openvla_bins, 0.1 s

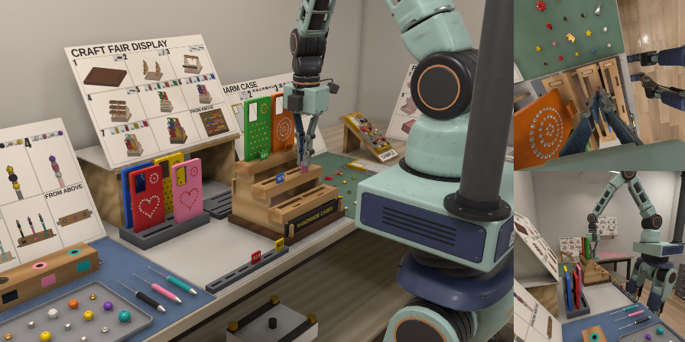R 117 -32 1313, 1 94 34, 73 23 -64, 3. Base. Camera 575, 0 -94 -34

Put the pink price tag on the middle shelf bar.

128 130 129 128 128 128 0 128 128 128
